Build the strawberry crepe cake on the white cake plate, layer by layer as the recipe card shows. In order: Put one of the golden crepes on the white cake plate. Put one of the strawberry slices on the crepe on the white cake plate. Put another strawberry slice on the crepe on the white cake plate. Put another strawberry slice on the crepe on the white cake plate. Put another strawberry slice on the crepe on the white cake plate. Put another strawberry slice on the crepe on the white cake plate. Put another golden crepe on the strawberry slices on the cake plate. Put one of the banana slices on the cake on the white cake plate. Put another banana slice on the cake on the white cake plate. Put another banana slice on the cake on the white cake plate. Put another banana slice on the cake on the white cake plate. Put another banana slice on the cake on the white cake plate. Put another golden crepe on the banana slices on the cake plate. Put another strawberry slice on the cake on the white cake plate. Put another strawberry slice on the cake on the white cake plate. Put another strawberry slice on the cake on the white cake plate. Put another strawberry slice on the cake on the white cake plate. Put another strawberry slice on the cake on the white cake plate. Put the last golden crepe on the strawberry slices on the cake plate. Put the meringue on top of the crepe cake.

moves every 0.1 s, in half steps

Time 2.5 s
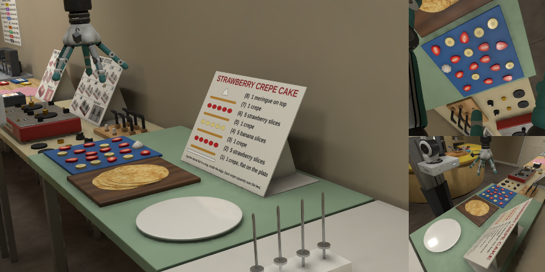C515 R410560665500600500434500575158t500410647i613463629m553573647r447573647l387463629e364442592

hold
R501500496
R507510496500506500500t500504500m498497500r502497500
R516524494498516501500t500507500m496494500r504494500
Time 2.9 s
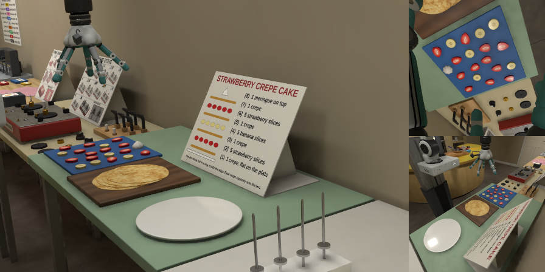C515 R411562664500600499437500578158t500412647i613463629m552571647r448571647l387463629e365442593

R529546491496530501500t500510500m494492500r506492500
R540566488496542501500t500510500m494492500r506492500
R547580485494548500500t500509500m494492500r506492500
R551584486494550500500t500507500m494492500r506492500
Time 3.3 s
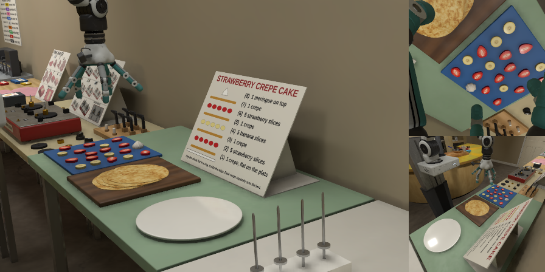C515 R420577662498600495464504593134t500425647i613463629m544560647r456560647l387463629e373448601

R551584484492552500500t500505500m494491500r506491500
R551582484492552500500t500505500m494491500r506491500
R551584484492552498500t500506500m494491500r507491500
R551584484493550496500t500507500m493491500r507491500
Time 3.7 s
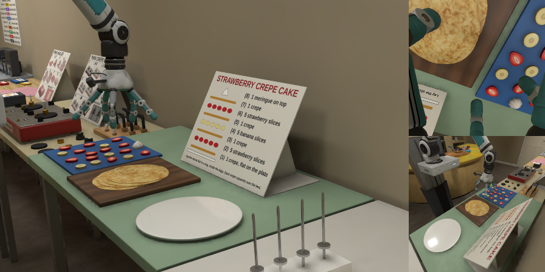C515 R431596659495599490503510599111t500432647i613463629m537550647r464550647l387463629e386459611

R549580486493546496500t500508500m493491500r507491500
R549576486493544496500t500508500m493491500r507491500
R547576487493538496500t500508500m493491500r507491500
R545574487495532497500t500508500m493491497r507491497
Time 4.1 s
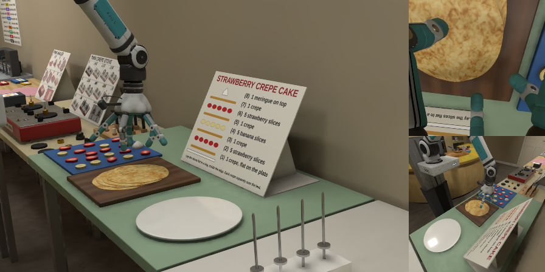C515 R441614657493599486534516593087t500442647i613463629m528539647r472539647l387463629e398473617

R540570488497524497500t500509500m493490493r507490493
R536562489499516498500t500510500m493490490r507490490
R525548490499508498500t500510499m497495494r503495494
R517532492t500511495m498497494r502497494
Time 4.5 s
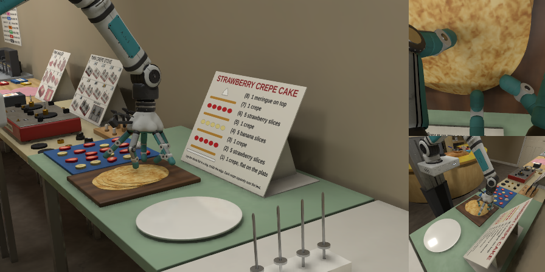C515 R448626655492598484544518588062t500454646i613463629m521529638r479529638l387463629e405485620

R507514496t500511491m498497495r502497495
Rt500511488
Rt500508493m498498498
Rt500507499i498501502m496494496r504494496l502501502
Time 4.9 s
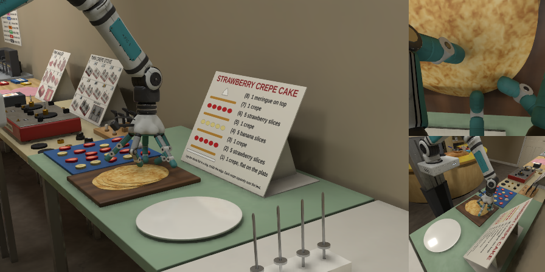C515 R449627655493599484544517588048t500467635i613463629m519526633r481526633l387463629e406486620

Rt500499501i500500499m500500499r500500499l500500499
Rt500500497i500500499m500501500l500500499
Rt500498497i501500499m502503501l499500499
R499496496t500500498
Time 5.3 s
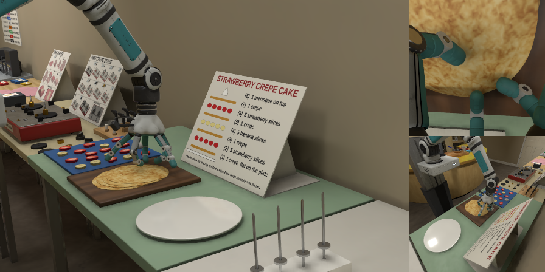C515 R449627655493599484543517588048t500468633i613463629m518526632r481526632l387463629e406486620

Rt500500499
hold
hold
R500506498
R500512498
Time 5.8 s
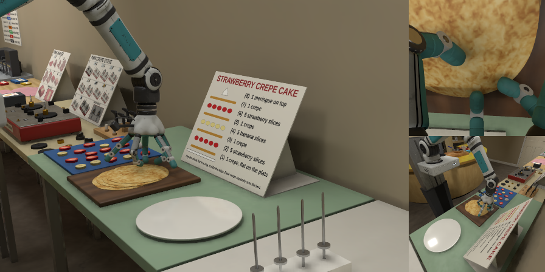C515 R449628654493599484543517588048t500468633i613464629m519526632r481526632l387464629e406487620

R499512498
R500510500
R504506507
R508500517
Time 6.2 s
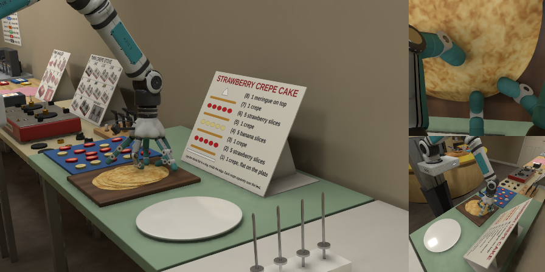C515 R450630656493599484543517588047t500468633i613464629m519525632r481525632l387464629e407489621

R512498524r500501501
R514498526m500501501
R512498524
R510498519
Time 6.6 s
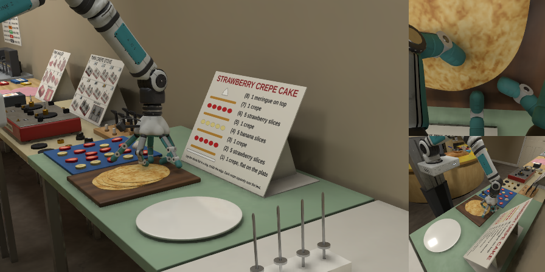C515 R452630662493598484543517588048t500468633i613464629m519526633r481526633l387464629e407492623

R506492510
R503488503502500499500
R506490510514500495500
R510498517523500489500
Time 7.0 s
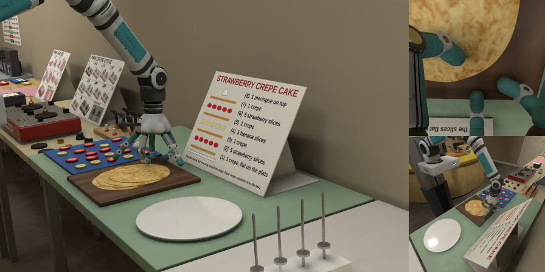C515 R454629665495599491544511589048t500468633i613464629m519526633r481526633l387464629e407492623

R510504517521500489500
R506506510514500493500
R503508503507500496500
R500506500
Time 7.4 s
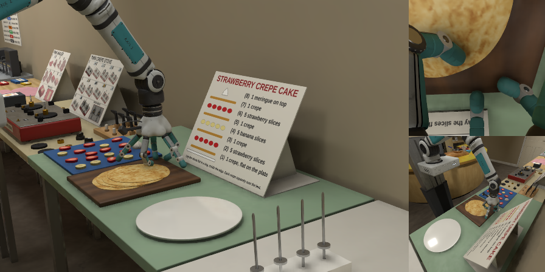C515 R455630667500600499544500590048t500468633i613464629m519526633r481526633l387464629e407490622

R499504498
hold
hold
hold
R498488493497500503500
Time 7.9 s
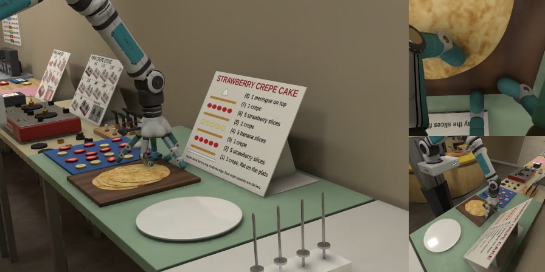C515 R455631667500600499544501590048t500468632i613464629m519526633r481526633l387464629e407490622

R493478486490500506500
R484480465483500508500
R474488448479500511500
R477496451483500508500
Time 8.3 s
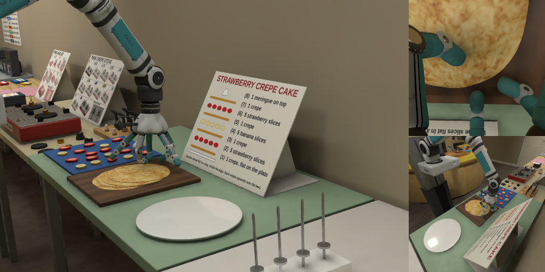C515 R452628660494599488544513589048t500468632i613464629m519526633r481526633l387464629e406488621

R484500467493500504500
R492500482498500501500
hold
hold
hold
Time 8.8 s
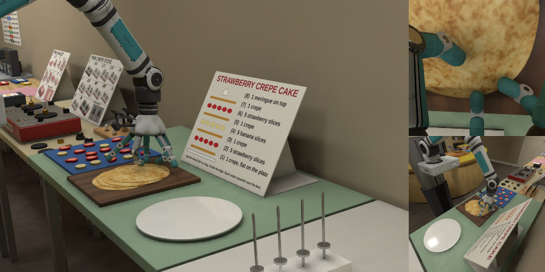C515 R450628656493599485544517588048t500468632i613464629m519526633r481526633l387464629e406487621

R497506495
R496510493
R497512495
R500508500
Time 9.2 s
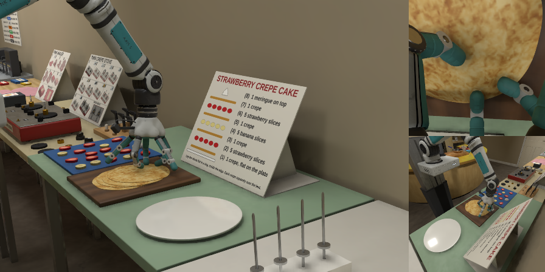C515 R449630655492599485543517588048t500468632i613464629m519526633r481526633l387464629e407489621

R505504512
R511504521
R515504529
R514502526
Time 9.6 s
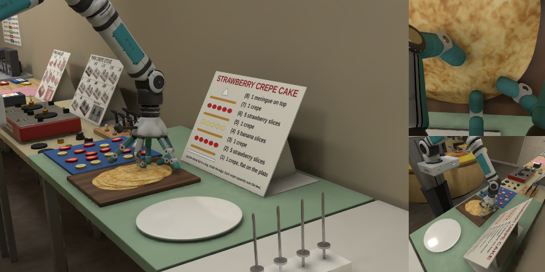C515 R451630660493599485543517588045t500468632i613464629m518523631r482523631l387464629e407492623

R509494515r499504502
R505490505m501504502
R507492512512500495500m501503502r499503502
R511498521521500489500m500501500r500500501
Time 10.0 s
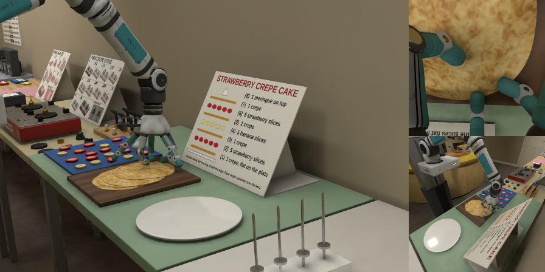C515 R453629663494599488544513589049t500468633i613464629m519527633r481527633l387464629e407492623

R510502519521500489500m500499500r500499500
R505506512517500492500
R503508505
R500508498
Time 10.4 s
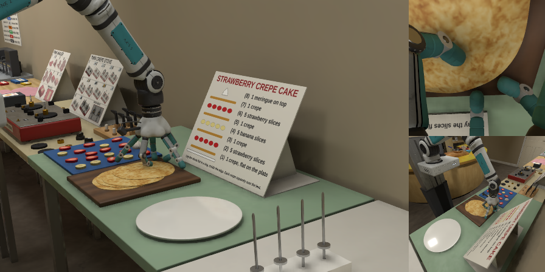C515 R455631667500600499544501590048t500468632i613464629m519526633r481526633l387464629e407490622

hold
hold
hold
Rt500503501m498497499r502497499
Rt500504501m497496499r503496499
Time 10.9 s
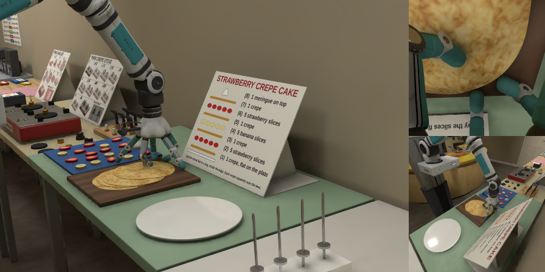C515 R455631667500600499544501590047t500469631i613464629m519525633r481526633l387464629e407490622

Rm497496500
Rt500497501m497496500r503496500
Rm497496500r503496500
R497502495m497496500r503496500
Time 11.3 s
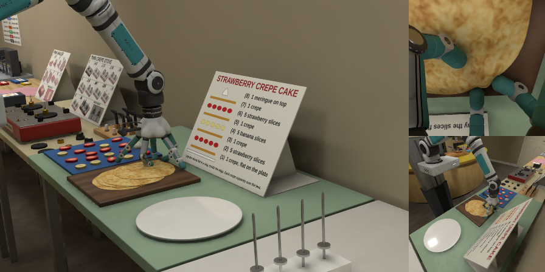C515 R455631667500600499544501590038t500470631i613464629m515520633r485520633l387464629e407490622

R494502490t500498502m497496500r503496500
R495502488m497496500r503496500
R495502488m497496500r503496500
R494502490m497496500r503496500
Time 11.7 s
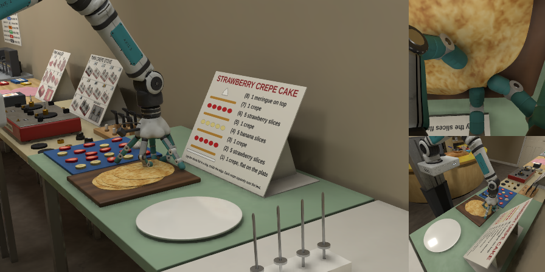C515 R454631666500600500544500590030t500471631i613464629m512516633r488516633l387464629e407490622

R495502488m497496500r503496500
R495502488m497496500r503496500
R495502488m497496500r503496500
R495502488m497496500r503496500
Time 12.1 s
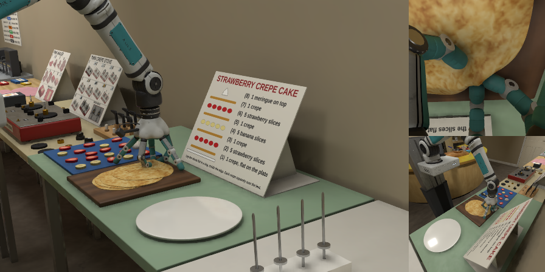C515 R454631665500600500544500590022t500471631i613464629m509511633r491512633l387464629e407489621

R495502488m497496500r503496500
R495502488t500503499i498500502m497496496r503496496l502500502
R494500490t500509496i494502505m493492492r506492492l506502505
R496498493t500513492m491490488r509490488
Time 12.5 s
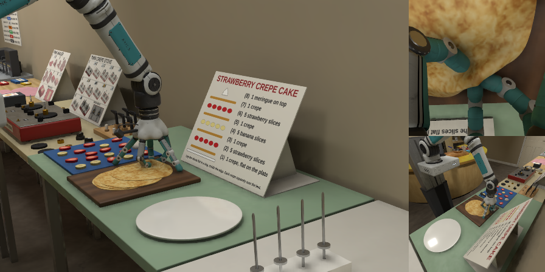C515 R453631663500600499544501590011t500477629i609465632m507505630r493506630l391465632e407488621

R497488495t500510494i494502505m492492491r508492491l506502505
R497478495t500508497i494502505m491493494r509493494l506502505
R498462493t500504500i494502505r509495496l506502505
R497446489t500504500i494502504m490495495r509495496l506502504
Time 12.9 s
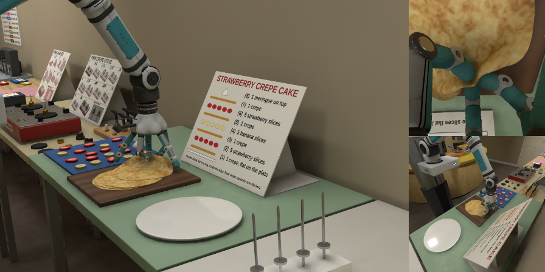C515 R452625662500600500544500590003t500484626i602467638m507500628r494500628l398467638e405484619

R497446487t500506498i494502504m489494493r511494494l506502504
R496458491i493502504m488494493l506502504
R498474493t500507496i493502504m487493493r512493493l507502504
Rt500508495i494502503m487492493r513492493
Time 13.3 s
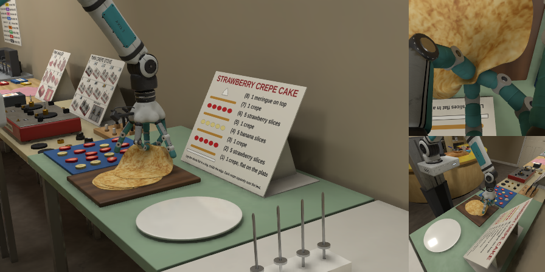C515 R452618661500600500544500590003t500484629i594469643m507499631r494499631l405469643e403477616

Ri495502503r513492493
Rt500509494i496501502m487492491l503501501
Rl503501501
Rt500509494m487494491r512494491l503501501
R499496498500502500500t500508495i498501500m488495492r511495493
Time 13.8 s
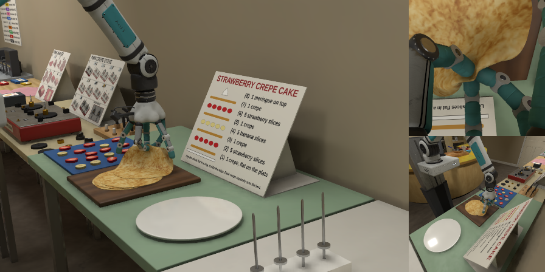C515 R452618661500600500544500590004t500483631i590471645m507497633r494498633l410471644e403477616

R498488493500510500500t500506496m489496493r510496494
R498478485500520500500t500505497m490497495r510497495
R496464474500534500500t500504497m490498495r509498495
R494452467500548500500t500503497m491498495r509498495
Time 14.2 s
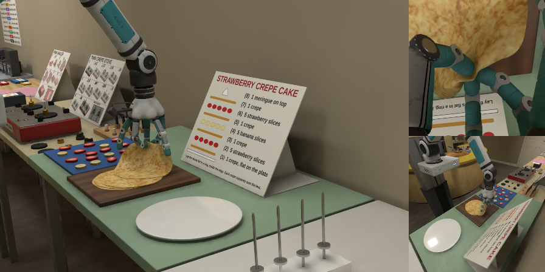C515 R451614658500600499557501582004t500483632i588472645m507498634r494499634l411471645e401473614

R495446464500554500500t500503498r508498496
R495446462500556500500m491499496
R494448459500556500500t500502498
R495452455500558500500i501499500r508499496
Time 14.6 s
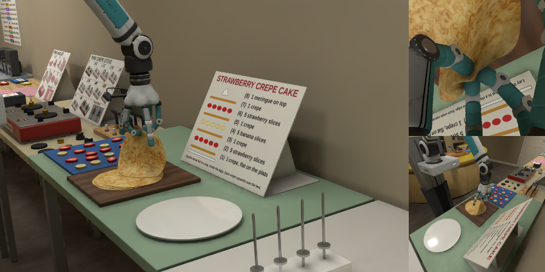C515 R450602650500600500586500552004t500482632i588472645m507498635r494499635l411471645e397464607

R497456454500558500500
R502462451500556500500i502499500l499500500
R506470446500556502500t500502499r507498496
R509478440500556502500i502500499l498499499
